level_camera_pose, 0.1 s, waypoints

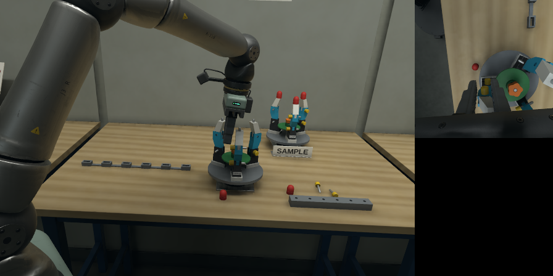R 60 294 752, -12 99 -1, 0 1 100, 22. Base. Camera 465, 1 37 93, 100 -3 0
R515573438488599499500501600022 B500500500

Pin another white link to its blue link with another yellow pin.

R520563438489599502510499600022
